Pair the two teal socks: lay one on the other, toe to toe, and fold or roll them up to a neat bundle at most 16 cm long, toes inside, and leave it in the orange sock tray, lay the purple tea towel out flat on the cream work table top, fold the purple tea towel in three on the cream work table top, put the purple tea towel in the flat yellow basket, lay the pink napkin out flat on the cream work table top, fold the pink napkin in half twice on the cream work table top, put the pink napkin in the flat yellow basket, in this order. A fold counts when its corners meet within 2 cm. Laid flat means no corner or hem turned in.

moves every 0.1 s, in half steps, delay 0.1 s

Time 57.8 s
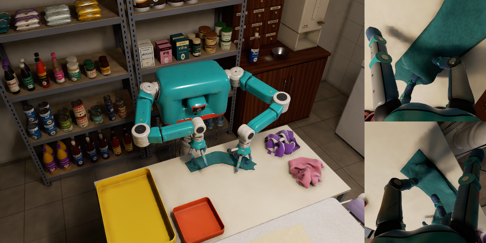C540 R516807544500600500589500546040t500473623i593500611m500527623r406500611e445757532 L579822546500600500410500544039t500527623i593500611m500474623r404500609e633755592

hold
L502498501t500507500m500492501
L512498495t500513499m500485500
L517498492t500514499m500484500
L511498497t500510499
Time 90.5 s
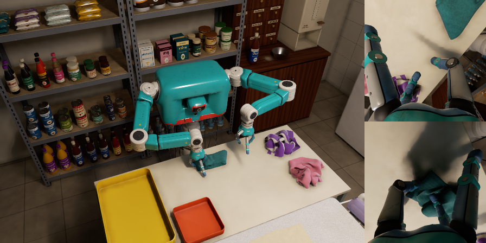C540 R517823541507600504593492536027t500481623i592500612m500521623r407500611e440768535 L582798557500600500400500498033t500524623i597500608m500477623r405500610e641741600

Rt500505500m500495500
Rt500505500m500495500
Rt500505500m500495500
Rt500505500m500495500r497500497
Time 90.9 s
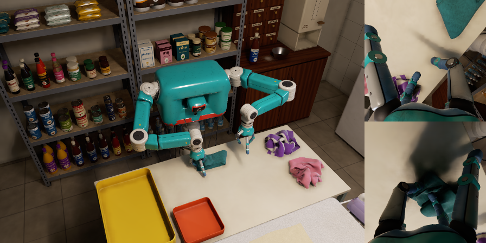C540 R517823541507600504593492536016t500487623i592500612m500517623r407500611e440768535 L582798557500600500400500498033t500524623i597500608m500477623r405500610e641741600

Rt500505500m500495500
Rt500505500m500494500
Rt500505500m500494500
Rt500505500m500494500
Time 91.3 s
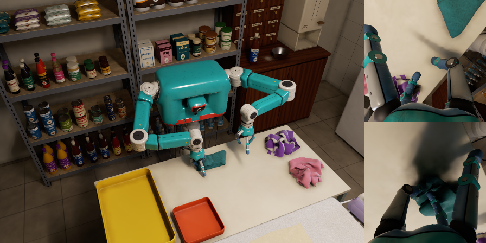C540 R517823541507600504593492536005t500493624i592500612m500512624r407500612e440768535 L582798557500600500400500498033t500524623i597500608m500477623r405500610e641741600

Rt500506499m500493499
Rt500507499m500498499
Rt500506497m500491496
Rt500513492i502500498m500481489r498500499
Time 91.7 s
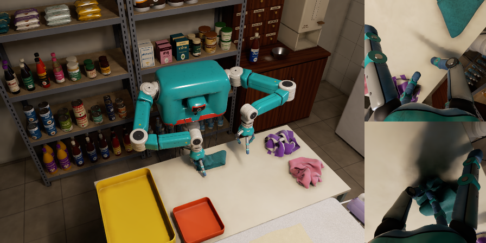C540 R517823541508600504593492536003t500495625i592500612m500512625r407500612e440768535 L582798558500600500400500498033t500524623i597500608m500477623r405500610e641741600

Rt500518487i499500501m500472482r501500501
Rt500520486i497500503m500471480r504500503
R499500502t500519487i496500503r506500504 L499496502
Ri496500503r506500504
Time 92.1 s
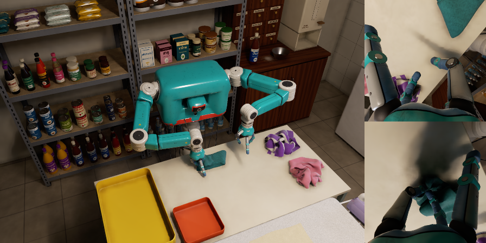C540 R517823541508600504593492536001t500495624i590500614m500510624r409500613e440768535 L582798558500600500400500498033t500524623i597500608m500477623r405500610e641741600

Ri496500503r506500504
Rr506500504
Rr506500503
Rr505500503
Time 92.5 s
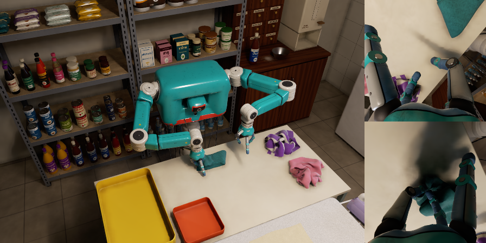C540 R517823541508600504593492536001t500495624i586500617m500510624r417500618e440768535 L582798558500600500400500498033t500524623i597500608m500477623r405500610e641741600

Rr504500502
Rr504500502
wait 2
R499494502r502500501
R501486502e501488496
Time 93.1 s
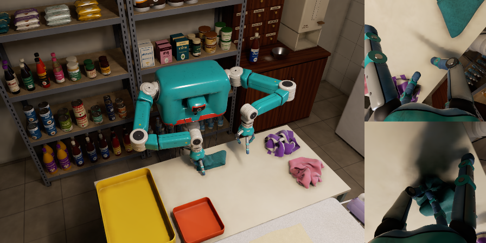C540 R517823541507600504593492536001t500495624i585500618m500510624r423500621e440768535 L582798558500600500400500498033t500524623i597500608m500477623r405500610e641741600

R504478501
R504474501
R503472503
R505470506499500502500
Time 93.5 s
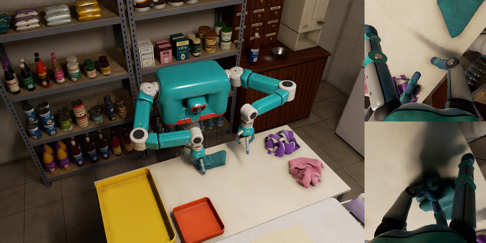C540 R517819541507600504593492536001t500495624i585500618m500510624r424500622e441766534 L582798558500600500400500498033t500524623i597500608m500477623r405500610e641741600

R508470507496500505500
R512472508496500507500
R515472506498500508500
R515474506498500508500
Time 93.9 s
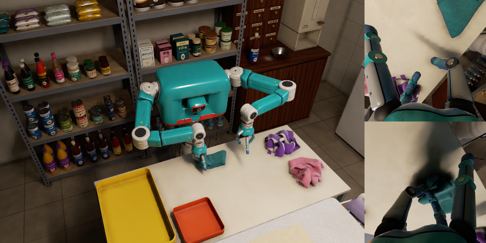C540 R519814542504600502593495536001t500495624i585500618m500510624r424500622e445762533 L582798558500600500400500498033t500524623i597500608m500477623r405500610e641741600

R513478506498500506500
R509484505499500504500
hold
hold
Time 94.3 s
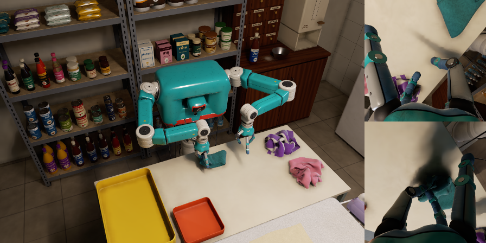C540 R522810543500600501593500536001t500495624i585500618m500509624r424500622e450759533 L582798558500600500400500498033t500524623i597500608m500477623r405500610e641741600

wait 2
R499496502
R501494502 L501496502
R505488504 L510494503
R511482505 L521490506
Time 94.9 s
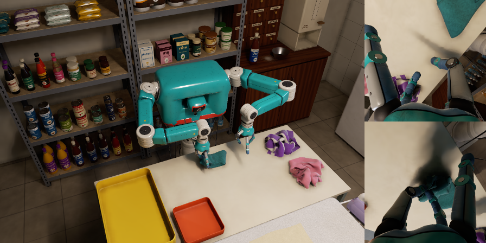C540 R522810543500600501593500536001t500495624i585500618m500509624r424500622e450759533 L582798558500600500400500498033t500524623i597500608m500477623r405500610e641741600

R516474509 L531486509
R520470510 L535482510
R522474511 L538482511
R522480509 L541482510
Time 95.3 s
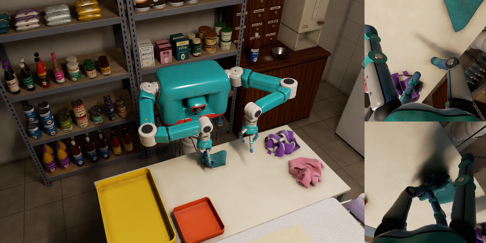C540 R526805544500600501593500536001t500495624i585500618m500509624r424500622e455756533 L589795559500600500400500498033t500524623i597500608m500477623r405500610e645739606

R526486510497500503500 L541482510
R528492512496500507500 L540480512
R529496515495500509500 L542480512
R530496513495500509500 L542480512e515484535
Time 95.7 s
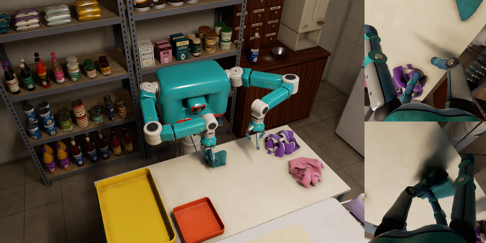C540 R531803546496600499593504536001t500495624i585500618m500509624r424500622e464754534 L598792561500600500400500498033t500524623i597500608m500477623r405500610e649737614

R532498513495500509500 L543480510
R530498513497500512500 L543480508
R528498512497500512500 L541482508
R528498510495500511500m500473481 L541480510
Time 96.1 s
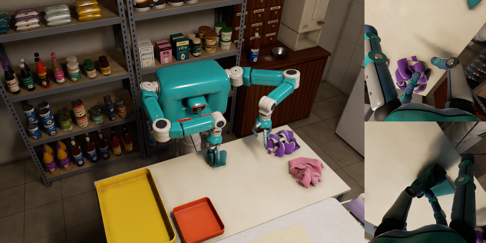C540 R538803548488599496592513536001t500495624i585500618m500509624r424500622e474752537 L608788563500600500400500498033t500524623i597500608m500477623r405500610e652734621

R526506512495500511500e547478518 L540480512
R526510512495500511500e546474520 L542480514e507486533
R524514509495500511500 L540480512
R524518511495500511500 L539480509
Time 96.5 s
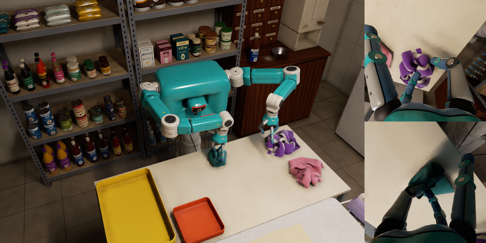C540 R544805550479598493591522535001t500495624i585500618m500509624r424500622e484749542 L617785565500600500400500498033t500524623i597500608m500477623r405500610e653732628

R522524511495500509500 L539484509
R519522507495500509500 L537484509
R513516506496500507500 L525486507
R509510505 L515490504
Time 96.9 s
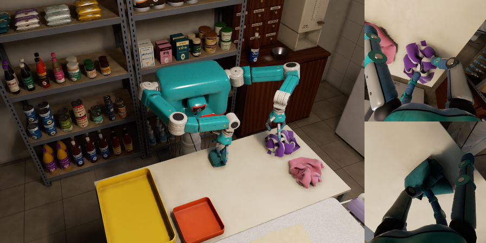C540 R548810552473596490589529535001t500495624i585500618m500509624r424500622e491751546 L624782566500600500400500498033t500524623i597500608m500477623r405500610e654731632

R505504504499500502500 L508494502
hold
hold
hold
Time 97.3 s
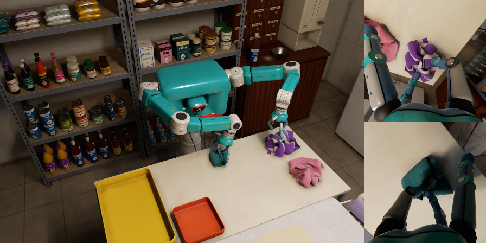C540 R549812552470595489589531534001t500495624i585500618m500509624r424500622e493752548 L627781567500600500400500498033t500524623i597500608m500477623r405500610e654730633

R503498503
R509500505
R513502506
R513506506
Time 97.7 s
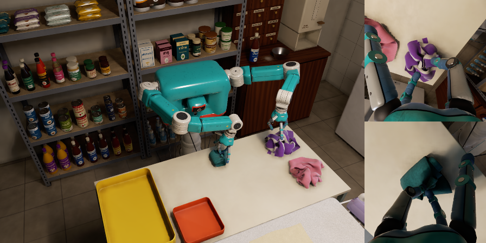C540 R550812553471595490589531534001t500495624i585500618m500509624r424500622e494752549 L627781567500600500400500498033t500524623i597500608m500477623r405500610e654730633

R510506507
R507504506
R503500503
hold
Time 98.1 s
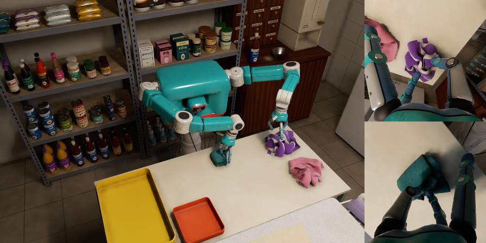C540 R552814554471595489589531534001t500495624i585500618m500509624r424500622e497753551 L627781567500600500400500498033t500524623i597500608m500477623r405500610e654730633

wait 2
Rt500519487m500474482
Rt500511492i503500498m500483489r494500497
Rt500496497i507500495m500499496r488500493
Rt500487499m500510500r481500488
Rt500486499i504500497m500513500
Rt500489500i504500497r490500492
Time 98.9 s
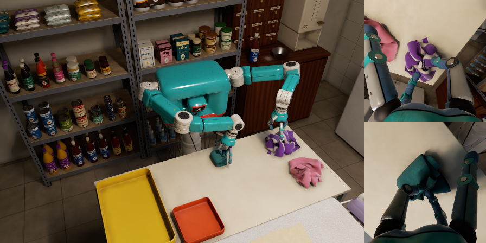C540 R552814554471595489589531534012t500486623i591500614m500512622r410500614e497753551 L627781567500600500400500498033t500524623i597500608m500477623r405500610e654730633

Rt500496500i504500497m500506501
Rm500502501r498500498
Ri504500497
Rt500501500m500499500
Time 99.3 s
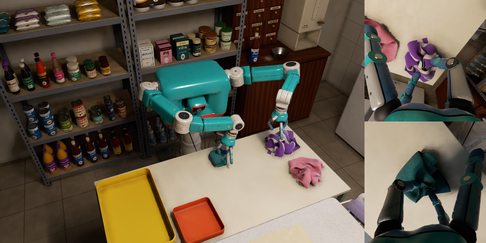C540 R552814554471595489589531534027t500479623i595500610m500521623r404500608e497753551 L627781567500600500400500498033t500524623i597500608m500477623r405500610e654730633

hold
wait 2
R503482503
R503478503i502500498
hold
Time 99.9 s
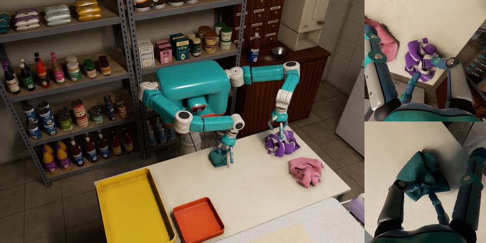C540 R553812554471595489589531534026t500480623i595500610m500520623r404500608e497753551 L627781567500600500400500498033t500524623i597500608m500477623r405500610e654730633

hold
hold
hold
hold
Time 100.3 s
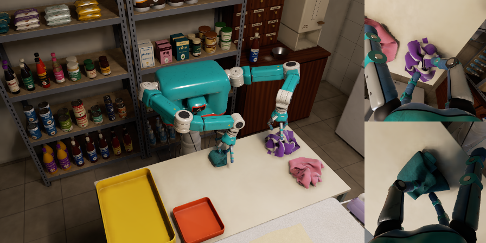C540 R553812554471595489589531534026t500480623i595500610m500520623r404500608e497752551 L627781567500600500400500498033t500524623i597500608m500477623r405500610e654730633

hold
R494480498505500491500
R489464495507500481500
R480466490510502474500
R476476489513502470500
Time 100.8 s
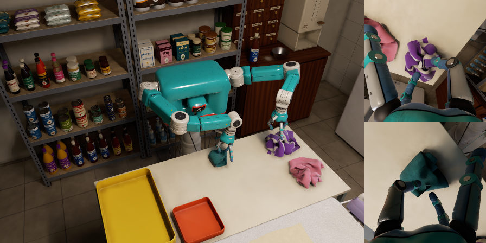C540 R551807553482598494592519535026t500480623i595500610m500520623r404500608e489751545 L626781567500600500400500498033t500524623i597500608m500477623r405500610e654730633

R476484489512500472500
R478490489509500478500
R487494496504500487500
R494496500
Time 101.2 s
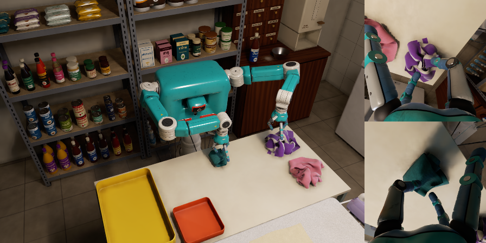C540 R547805551499600500593501536026t500480623i595500610m500520623r404500608e476753538 L626781567500600500400500498033t500524623i597500608m500477623r405500610e654730633

hold
hold
Rt500491500m500504499r504500503
Rt500487502i494500505m500506501r509500507
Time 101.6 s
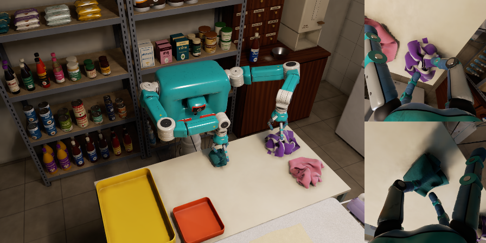C540 R547805551499600500593501536026t500480623i595500610m500520623r404500608e476753538 L627781567500600500400500498033t500524623i597500608m500477623r405500610e654730633

Rt500485503i491500507m500510503r509500507
Rt500484502m500510503r509500506
Rt500484501i494500505m500510502r509500506
Rt500484500i494500504m500510502r510500506
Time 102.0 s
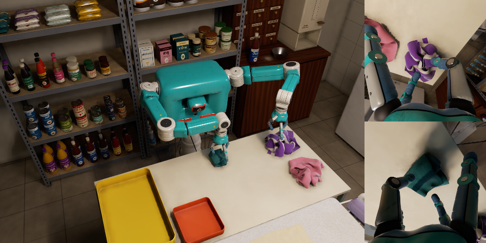C540 R547805551499600500593501536056t500461626i587500616m500530626r414500616e476753538 L627781567500600500400500498033t500524623i597500608m500477623r405500610e654730633

Rt500484499i496500502m500510501r509500505
Rt500484498i501500500m500510501r507500503
Rt500487498m500511500r504500502
Rt500491498m500511500
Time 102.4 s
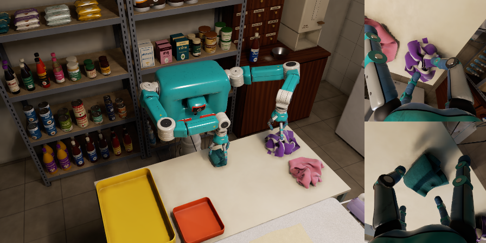C540 R547805551499600500593501536091t500438624i583500619m500543627r424500622e476753538 L627781567500600500400500498033t500524623i597500608m500477623r405500610e654730633

Rt500494499i499500501m500509499
Ri496500502m500508499
R499498502t500499500m500508499
R502508501t500503500m500508498
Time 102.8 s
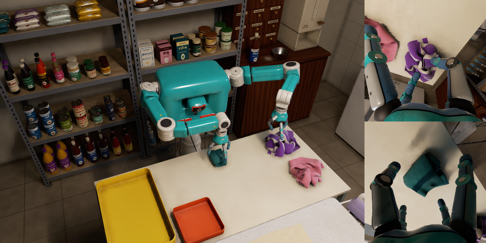C540 R547805551499600500593501536107t500433623i581500620m500554626r425500622e476753538 L627781567500600500400500498033t500524623i597500608m500477623r405500610e654730633

R502518501t500503500i497500501m500507498
R500528500i496500502m500506498
R498534499i496500502m500506498
R498536499i497500501
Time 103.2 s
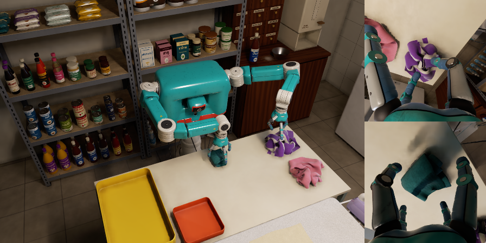C540 R547811550499600500593501536112t500436623i577500621m500561624r425500622e476756538 L627781567500600500400500498033t500524623i597500608m500477623r405500610e654730633

R500536500
R499538502
R498536501
R498528501
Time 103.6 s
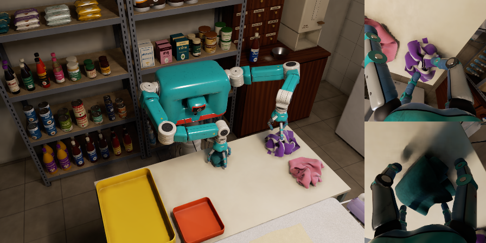C540 R547821550499600500593501536115t500436623i575500622m500564623r425500622e476762539 L627781567500600500400500498033t500524623i597500608m500477623r405500610e654730633

R498518501
hold
R499500502
hold
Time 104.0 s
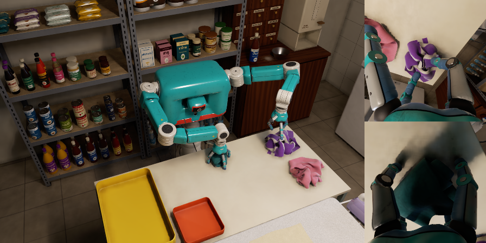C540 R547824550499600500593501536115t500436623i575500622m500564623r425500622e476763540 L627781567500600500400500498033t500524623i597500608m500477623r405500610e654730633

hold
Rt500503500i498500500r501500500
Rt500516503i499500500m500490502r500500499
Rt500516503i498500500
Rt500516502i497500500m500490502r501500500
Rt500516501m500490501r503500501
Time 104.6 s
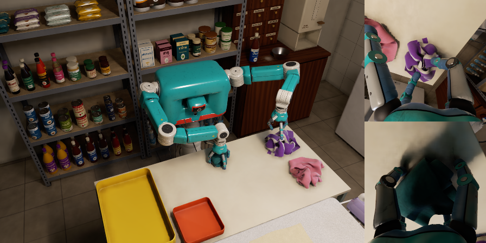C540 R547823550499600500593501536095t500449626i572500622m500557625r426500622e476763540 L626781567500600500400500498033t500524623i597500608m500477623r405500610e654730633

Rt500516501i497500501m500490501
Rt500516500i496500501m500490501r503500501
Rt500516499m500490500
Rt500516498i497500500m500490500r502500500
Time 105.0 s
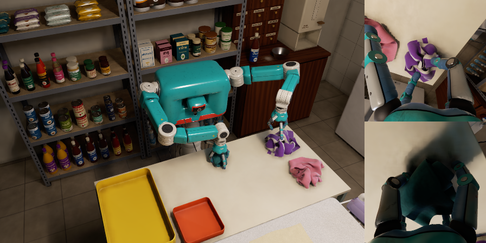C540 R547823550499600500593501536073t500462627i568500623m500549626r429500623e476763540 L626781567500600500400500498033t500524623i597500608m500477623r405500610e654730633

Rt500515497i497500500m500490500r502500500
hold
Rt500496498i497500500m500490499r503500500
Rt500494499
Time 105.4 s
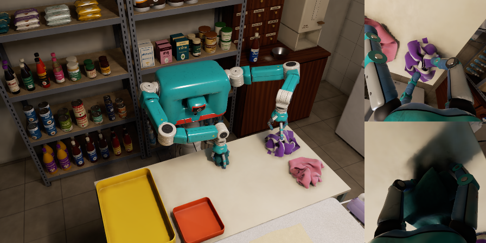C540 R547823550500600501593500536053t500478624i565500623m500545626r431500623e476763540 L626781567500600500400500498033t500524623i597500608m500477623r405500610e654730633

Rr503500500
Rm500494500r503500500
Rm500494500r503500500
Rm500493499
Rm500493499
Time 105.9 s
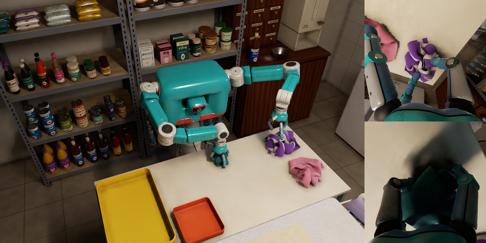C540 R547823550500600501593500536052t500472623i563500623m500538625r436500623e475763539 L627781567500600500400500498033t500524623i597500608m500477623r405500610e654730633

Rm500493499
Rm500494499
Rm500494499
Rm500494499
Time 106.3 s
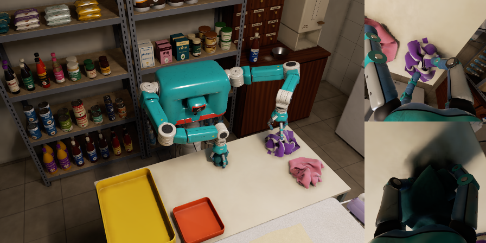C540 R547823550500600501593500536047t500472623i563500623m500532623r437500623e475763540 L627781567500600500400500498033t500524623i597500608m500477623r405500610e654730633

Rm500494499
Rm500494498
Rm500494498
hold
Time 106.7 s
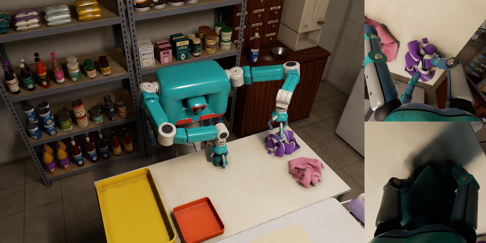C540 R547823550499600500593501536041t500472623i563500623m500526622r437500623e476763540 L627781567500600500400500498033t500524623i597500608m500477623r405500610e654730633

hold
Rt500500501
hold
R499496502
R499496502
R499494502t500499500
Rt500499499
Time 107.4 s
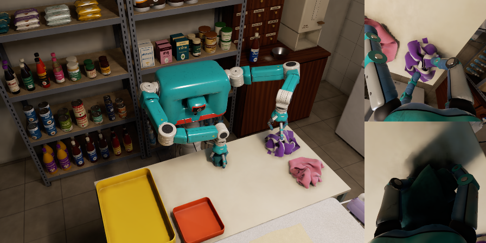C540 R547823550499600500593501536038t500472624i563500623m500524621r437500623e476763540 L627781567500600500400500498033t500524623i597500608m500477623r405500610e654730633

R499494502
R502494501
Rt500501500
R499496502
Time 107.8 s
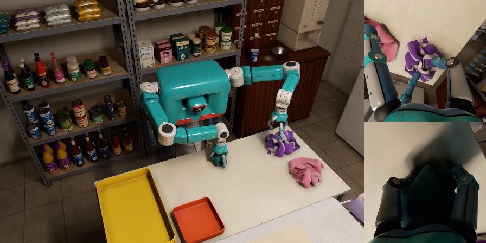C540 R547823550499600500593501536039t500471623i563500623m500524621r437500623e476763540 L626781567500600500400500498033t500524623i597500608m500477623r405500610e654730633

hold
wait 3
R499488502
R499482502
R499478502
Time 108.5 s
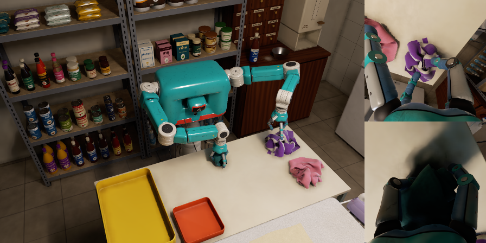C540 R547821550499600500593501536039t500471623i563500623m500524621r437500623e476762539 L627781567500600500400500498033t500524623i597500608m500477623r405500610e654730633

R501476502
R501474502
R499476502
R498480501
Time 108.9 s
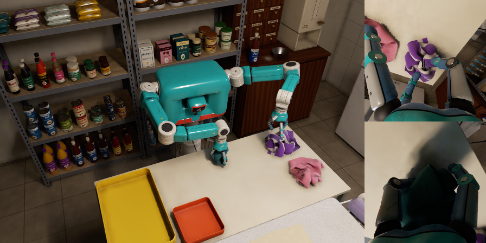C540 R547817551499600500593501536039t500471623i563500623m500524621r437500623e476761539 L627781567500600500400500498033t500524623i597500608m500477623r405500610e654730633

R498484499
hold
hold
R499496502
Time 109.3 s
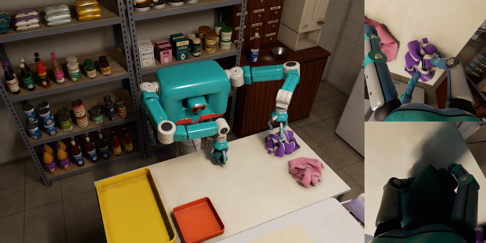C540 R547815550499600500593501536039t500471623i563500623m500524621r437500623e476759539 L627781567500600500400500498033t500524623i597500608m500477623r405500610e654730633

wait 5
B500500502
B500500504
B500500508
B500500512
B500501514
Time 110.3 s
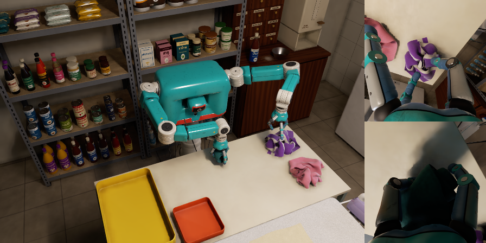C540 R547815550499600501593501536039t500471623i563500623m500524621r437500623e476759538 L627781567500600500400500497033t500524623i597500608m500477623r405500610e654730634

B500501515
B500502516
B500502517
B500503517
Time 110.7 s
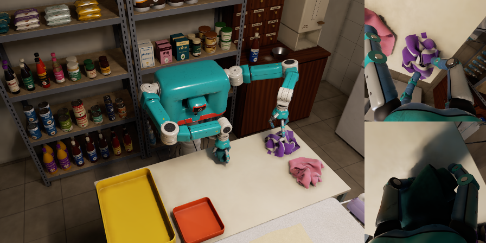C540 R551815552499600500592501540039t500471623i563500623m500524621r437500623e480759537 L629781572500600500400500493033t500524623i597500608m500477623r405500610e654730640

B500504518
B500505517
B500505516
B500506515
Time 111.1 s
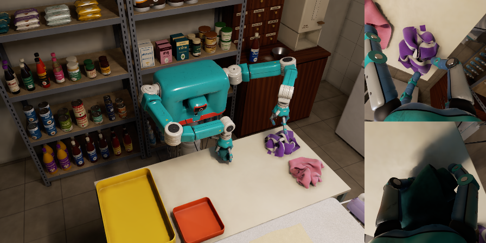C540 R554815554499600500589501545039t500471623i563500623m500524621r437500623e485759535 L632781578500600500401500488033t500524623i597500608m500477623r405500610e653730648

B500507515
B500507513
B500508510
B500509508
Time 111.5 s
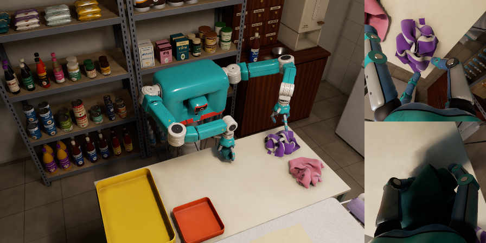C540 R557815556499600500587501549039t500471623i563500623m500524621r437500623e489759534 L634781583500600500401500484033t500524623i597500608m500477623r405500610e652730654

B500509506
hold
B500510504
B500510511
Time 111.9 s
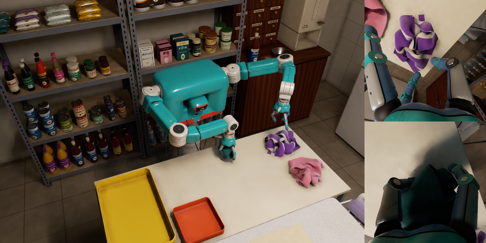C540 R559815557499600500586501550039t500471623i563500623m500524621r437500623e490759534 L635781586500600500402500482033t500524623i597500608m500477623r405500610e651730656

B500510516
B501510512
hold
hold
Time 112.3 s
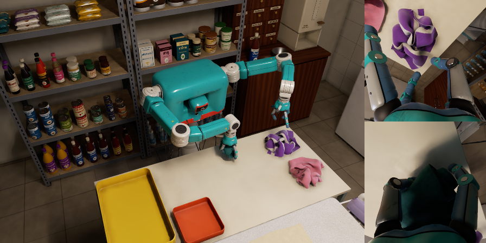C540 R561815559499600500585501553039t500471623i563500623m500524621r437500623e494759533 L636781590500600500402500479033t500524623i597500608m500477623r405500610e650730661

hold
B500500500
hold
R497496501
